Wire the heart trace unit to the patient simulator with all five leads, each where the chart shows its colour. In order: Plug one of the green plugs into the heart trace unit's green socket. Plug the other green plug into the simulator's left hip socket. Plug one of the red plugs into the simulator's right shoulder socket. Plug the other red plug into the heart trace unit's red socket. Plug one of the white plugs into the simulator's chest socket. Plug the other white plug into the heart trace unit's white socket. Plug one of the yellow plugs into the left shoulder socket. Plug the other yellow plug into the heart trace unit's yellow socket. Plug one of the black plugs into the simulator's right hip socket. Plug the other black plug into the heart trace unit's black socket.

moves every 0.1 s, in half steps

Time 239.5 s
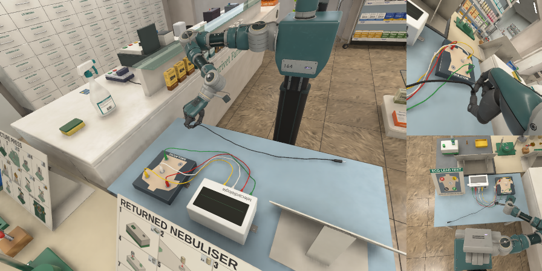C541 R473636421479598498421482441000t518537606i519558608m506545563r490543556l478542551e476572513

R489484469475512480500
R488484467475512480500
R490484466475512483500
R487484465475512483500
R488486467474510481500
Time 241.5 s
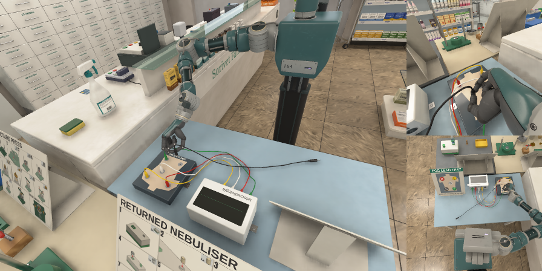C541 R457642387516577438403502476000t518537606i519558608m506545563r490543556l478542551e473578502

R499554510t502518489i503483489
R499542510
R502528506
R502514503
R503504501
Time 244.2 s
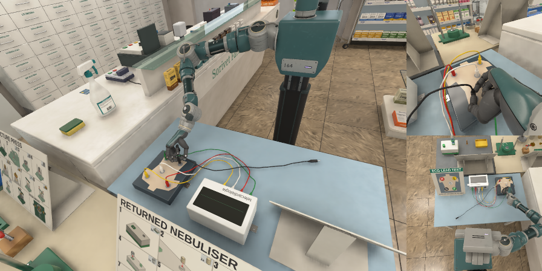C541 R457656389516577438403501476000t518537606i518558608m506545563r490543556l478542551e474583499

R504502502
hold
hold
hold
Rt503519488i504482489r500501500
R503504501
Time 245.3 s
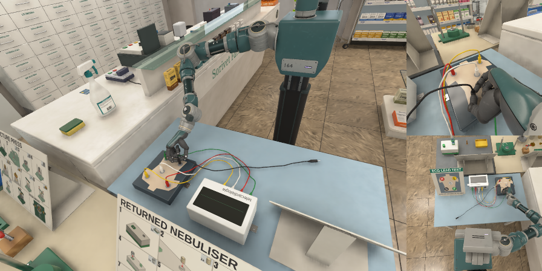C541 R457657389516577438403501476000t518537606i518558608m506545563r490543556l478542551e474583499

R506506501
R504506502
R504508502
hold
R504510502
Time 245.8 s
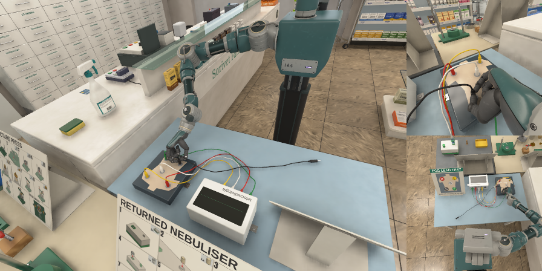C541 R457657389516577438403501476000t518537606i518558608m506545563r490543556l478542551e474583499

R503510501
R503512501
hold
R504512500
hold
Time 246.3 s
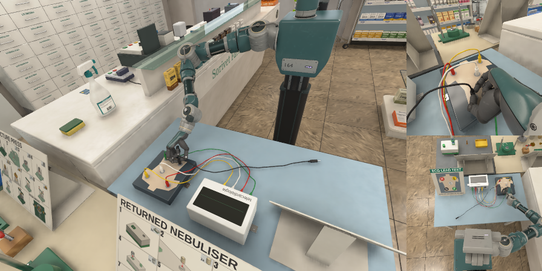C541 R456657389516577438403501476000t518537606i518558608m506545563r490543556l478542551e474584499

R503514501
hold
R506514501
R504516500
R504518500
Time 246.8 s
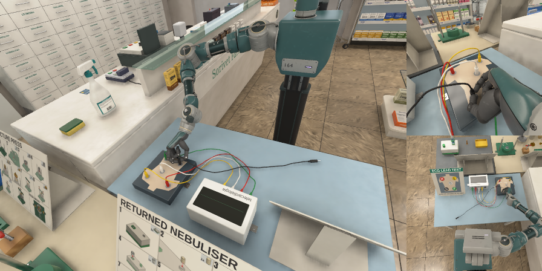C541 R456658389516577438403501476000t519537606i518558608m506545563r490543556l478542551e474584499

R504514500
R504512500
R504512500
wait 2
R504508500
R504506500
R504502500
R504500500
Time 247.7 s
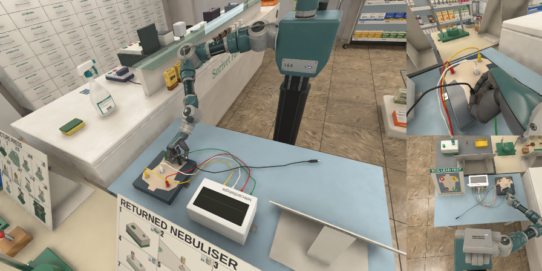C541 R456659389516577438403501476000t519537606i518558608m506545563r490543556l478542551e474584499

R504496500
R504494500
R504494500
hold
Rt502519487i504481487
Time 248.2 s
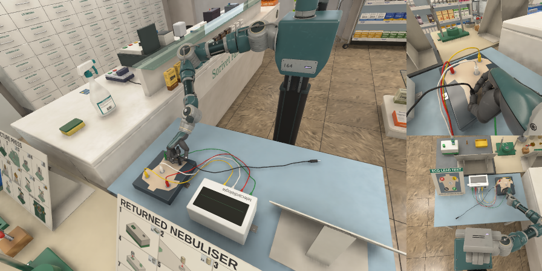C541 R457658390516577438403501476000t518537607i518558609m506545563r490543556l478542551e474584499

hold
hold
R503498501
hold
hold
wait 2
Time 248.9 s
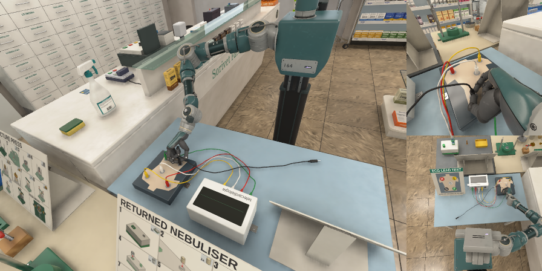C541 R457658390516577438403501476000t518538607i519559609m506545563r490543556l478542551e474584499

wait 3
Rt502518488i504481487
Rt501512493i502488492m500500503r500499502l500500501
Rt500500499i500499497m500500506r500498505l500499503
Rt499492500i499506499m500498508r500496507l500498505
Rt499490501i499508499m500499505r500498508
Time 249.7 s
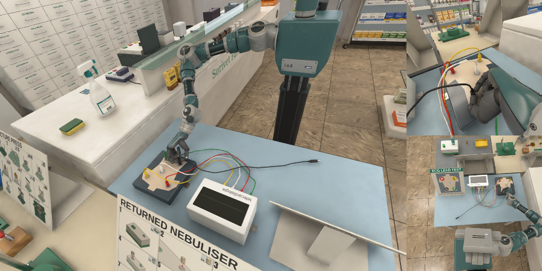C541 R457658389516577438403501476004t518534606i518562607m506543570r490540562l478540555e474584499

Rt500490502r500500506
Rt500496500i500503500m500500502r500500503l501500502
Rt500500499m500500503r500500501
Ri500499500
Rm500501502l500500502
hold
R502494503r500501500
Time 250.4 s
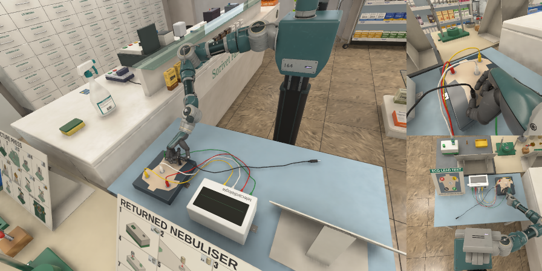C541 R457658389516577438403501476011t517528606i517566607m506544574r490540566l479539559e474584499

R502486506m500500501
R501480509
R500476512
R500474512m500500499
R498474511
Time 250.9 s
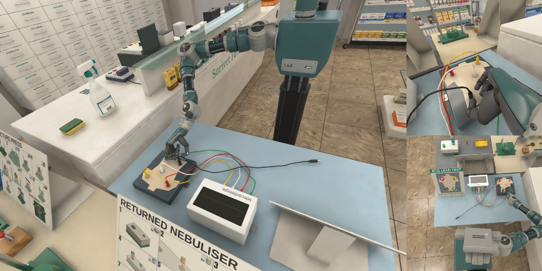C541 R456654392516577438403501477011t517528606i517566607m506543575r490541566l478540560e474581502

R501478509
R502484506
hold
hold
hold
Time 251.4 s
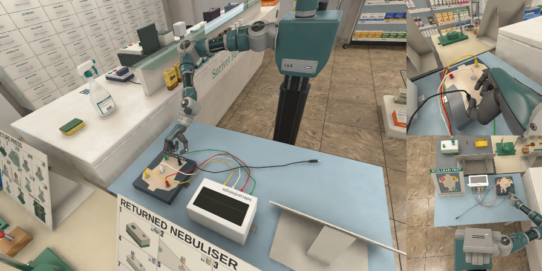C541 R456651393516577438403501476011t517528606i517566607m506543574r490541566l478540560e474580504

R505482504
R507462507500498500500
R515440512499496503500
R526432514499492503500
R546438513501486502500
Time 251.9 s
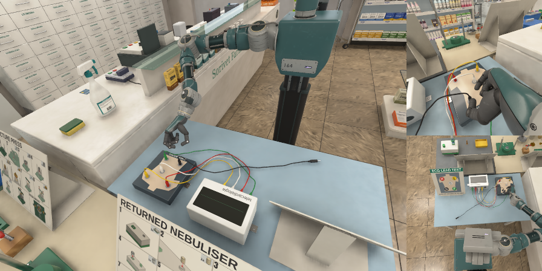C541 R459639395518577439404500473011t517528606i517566607m506543574r490541566l478540560e475576509

R562450512502480503500
R580468513502476503500
R589480512502474503500
R594492509504472502500
R596496505503472505500
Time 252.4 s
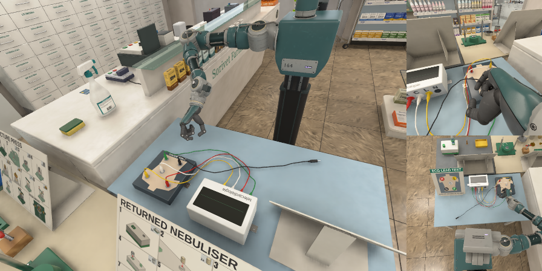C541 R480633398528579446412499453011t517528606i517566607m506543574r490541566l478540560e477572515

R597500500503472505500
R599504496503472505500
R598506494505472504500
R597508492504470502500e492510472
R598508490502470503500
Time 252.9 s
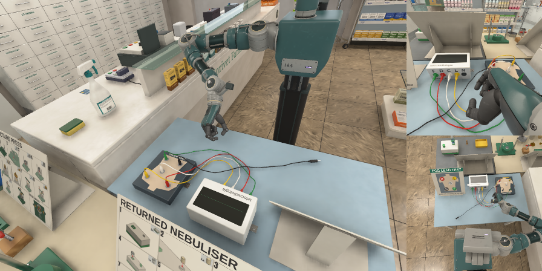C541 R505635397537582456426497432011t517528606i517566607m506543574r490541566l478540560e476575510

R600508488503470505500
R600510488503472505500
R598508490503470505500e490520447
R596508491503470505500
R598508490503470505500
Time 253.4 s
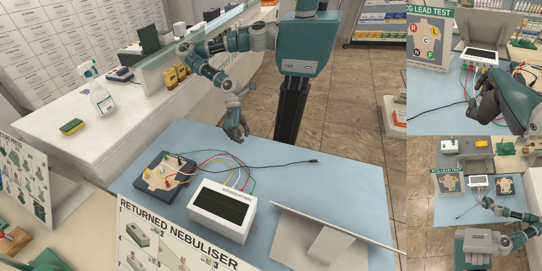C541 R529637394543585469446496416011t517528606i517566607m506543574r490541566l478540560e473580497

R596510491503472505500
R594510492503472505500
R594514492502472503500e505524426
R596520491504474502500
R595528489502476503500
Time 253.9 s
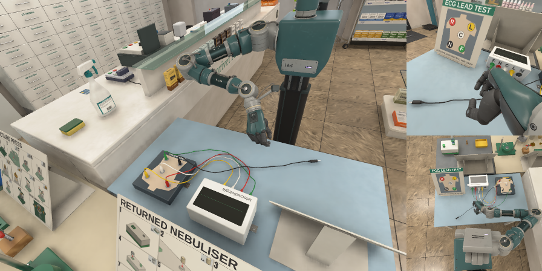C541 R553641392546587482468497405011t517528606i517566607m506543574r490541566l478540560e473588477

R595534489502478503500
R593536490502480503500e531544418
R593536490502480503500
R592538491502480503500
R589538490502480503500e545538426
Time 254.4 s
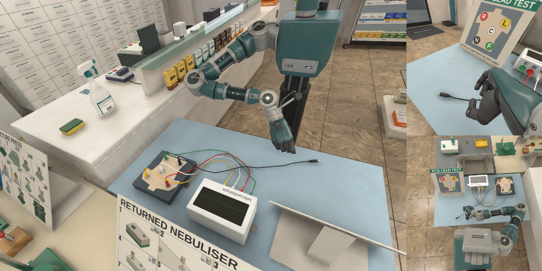C541 R576651390546589492486499401011t517528606i517566607m506543574r490541566l478540560e482600456

R588538489502480503500
R586540485502480503500
R582546488502486503500e556536443
R573550489499492503500
R546550494
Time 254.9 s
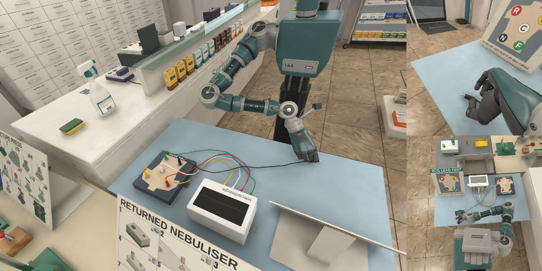C541 R596662386544590499498500400011t517528606i517566607m506543574r490541566l478540560e496610440

R519546500
R501528502
hold
hold
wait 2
R500504500
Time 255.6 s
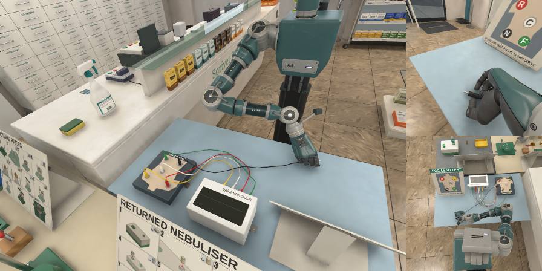C541 R597667386544590499498500400011t517528606i517566607m506543574r490541566l479540560e498614441

R499508498
R498510497
R501506497
R502504499
R502504499
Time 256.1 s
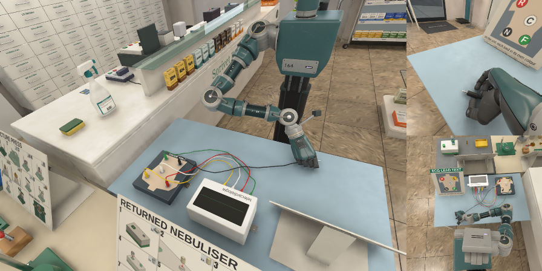C541 R596669386544590499498499400011t517528606i517566607m506543574r490541566l479540560e498614441

R501504502
hold
R503502501
R503502501e500494496
R503502501
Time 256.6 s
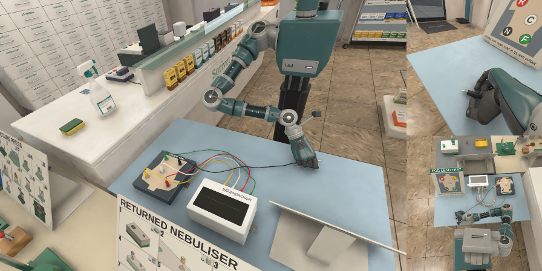C541 R596670386544590499498499400011t517529606i517566607m506543574r490541566l479540560e498614441

R503502501
R503504501
hold
R503500501
hold
Rt500499501
R501500502
hold
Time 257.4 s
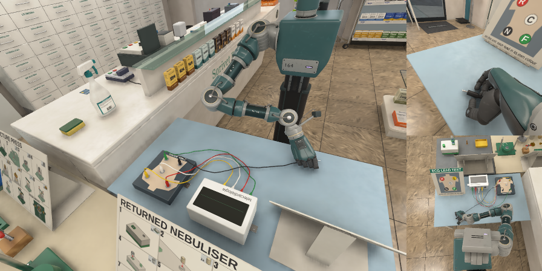C541 R596670386544590499498500400011t518528606i517566607m506543574r490541566l479540560e498614441

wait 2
R503502501t500502500i500499500
Rt500504499i501496499m500500498r500500498l500500498
R503504501t500507497i501493497m500500497r500500497
Rt500509496i501492496m500500497r500500497l501500497
Rt500508497i501494497m500500497r500500497
Rt500504500i500497500m500500497r500500497l501501498
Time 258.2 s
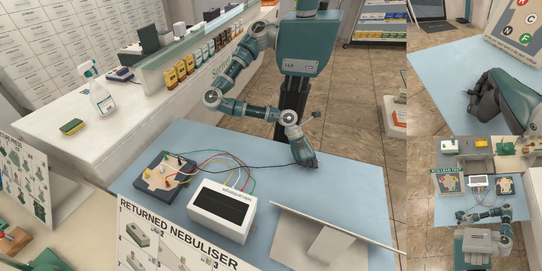C541 R596670386544590499498500400000t518536604i519559605m506543570r490541563l479540557e498614441

Rt500500501i500499501m500500497r500500497l500500498
Rt500501501i500498501m500500497r500500497l500500498
Rt500502500i500497500m500500497r500500497l500500498
Rt501504499i501496499m500500497l500501498
Rt501505498i501495498m500500497r500501498l500501498
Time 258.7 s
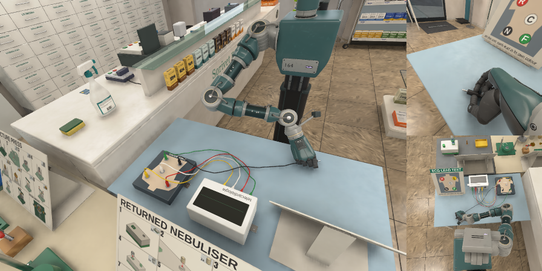C541 R596670386544590499498499400000t518536605i519558606m506544565r490540559l479540553e498614441

Rt501506497m500501498l500501498
Ri501494497r499501498
Rt501508497i501493497m500501499l500501499
Rr500501499
R503500501t501512495i502489495r500502499
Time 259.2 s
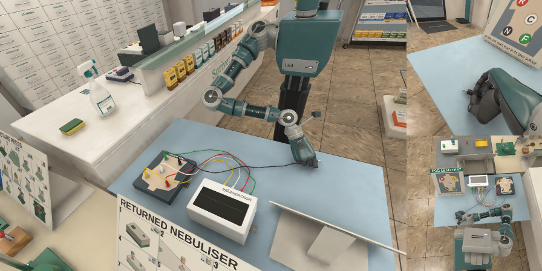C541 R596670386544590499498499400000t518537605i519558606m506545563r490542556l478542551e498614441

R503498501t501513493i502487493
R503494501
R501486502t502514492i500486492
R501480502t504515491
R500480500500500500500i496488493
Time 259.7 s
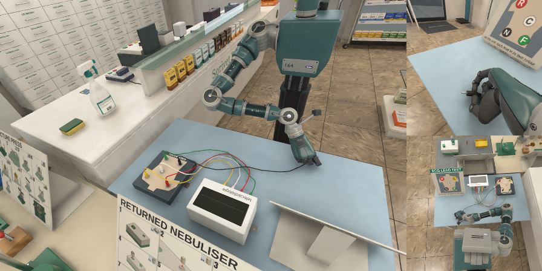C541 R596668386544590499498500400000t515537606i521557607m506545563r490543556l478542551e498613441

R503480501
R502480499
R500476500
R497472502
R493470504e486478497
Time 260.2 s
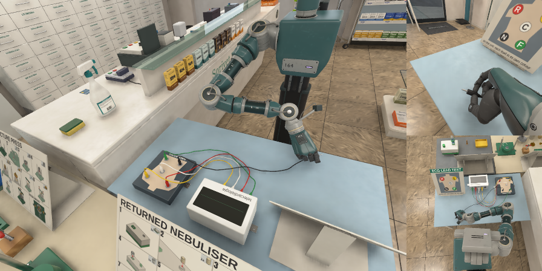C541 R595662386544590499498500400000t517537606i520557607m506545563r490543556l478542551e496611440

R491472504
R492478503
R498488501
hold
hold
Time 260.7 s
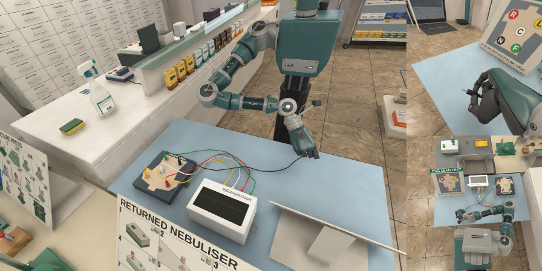C541 R593657387544590499498500400000t517537606i520557607m506545563r490543556l478542551e494607440

hold
R495498503502506499500t505517490i502485490
R486496504503512498500t505519488i502483489
R475496506505522497500t505519488
R469496508507528496500i503483488
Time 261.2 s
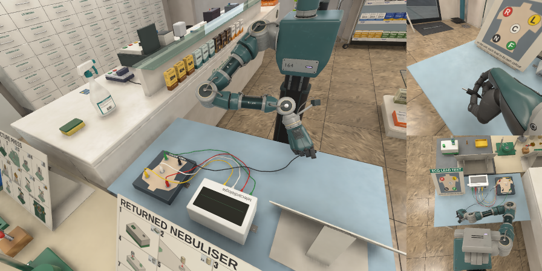C541 R591657387545589497490502400000t518538606i519557607m506545563r490543556l478542551e493608442

R466494510507532496500e488508529
R466492510507532496500
R465492508507532496500
R465492508508532495500
R466492505508532495500
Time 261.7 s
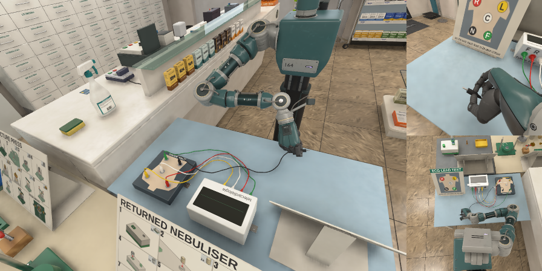C541 R581655389548587490463509407000t518538606i519557607m506545563r490543556l478542551e491611450

R468494506507532496500e493504519
R468494506507532496500
R467492507507532496500
R466492510508532495500
R466492510508532495500
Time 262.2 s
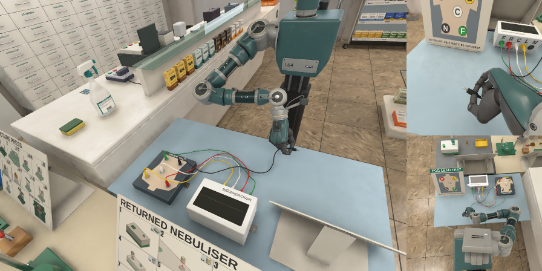C541 R572653391548586482440517422000t518538606i519557607m506545563r490543556l478542551e490612455

R465490508507532496500
R467490507507532496500e495500510
R467492507507532496500
R464494507507532496500
R460494509508532495500
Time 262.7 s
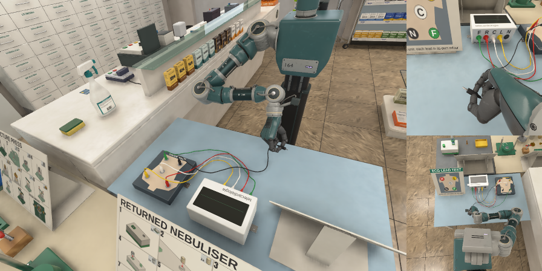C541 R562651392546585473421525443000t518538606i519557607m506545563r490543556l478542551e489613459

R458494508508532495500
R453496509507532496500e489492519
R450498508507532496500
R448498507507532496500
R445498507508532495500
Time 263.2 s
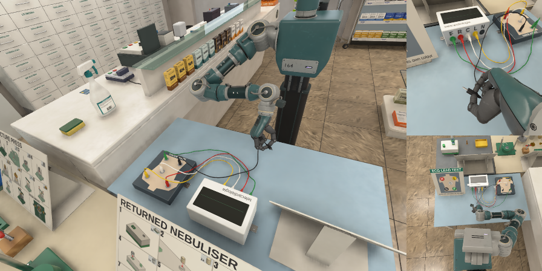C541 R550650394541585467410532469000t518538606i519557607m506545563r490543556l478542551e486612464

R446498508508532495500
R444500510508534495500e486484526
R444500510507532496500
R442498509507532496500
R443500511509532496500
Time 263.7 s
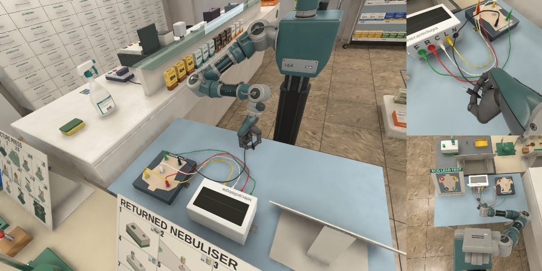C541 R534650396535585461407538498000t519538606i519557607m506545563r490543556l478542551e483609471

R443500508509532496500
R445500507507532496500
R447498506507532496500
R447498503507532496500e490484514
R449500495507532496500
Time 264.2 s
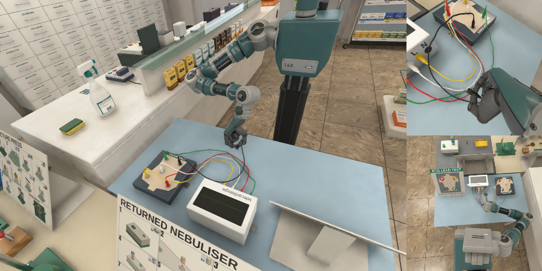C541 R520650398528587458413541526000t519538606i519557607m506545563r490543556l478542551e481606476

R453506485507528496500
R459512474505520497500
R467516459503516498500
R470518450502512499500t503518489
R473522443502512499500
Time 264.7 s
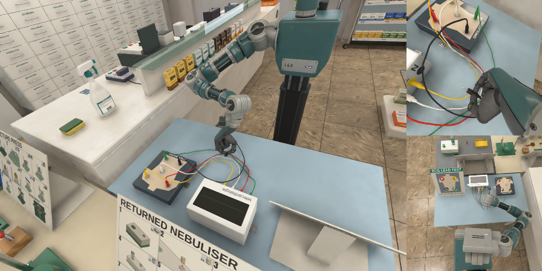C541 R509653390523587457420542543000t519538606i519557607m506545563r490543556l478542551e481607471

R472522442502512499500
R473522439502510499500e513504454
R473520439502508499500
R473520439501506502500
R474520441
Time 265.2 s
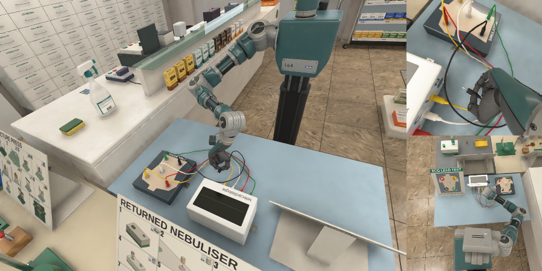C541 R501659374521588457425542551000t519538606i519557607m506545563r490543556l478542551e485609460

R479516452
R486510466500500500500
R495502484
hold
hold
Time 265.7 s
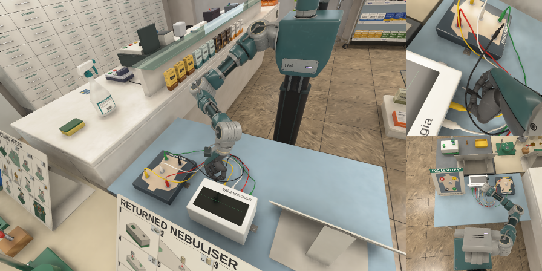C541 R497662366520588457425542551000t519538606i519557607m506545563r490543556l478542551e488609454

R503500501
hold
hold
R503498501499496498500
R502496499498492497500
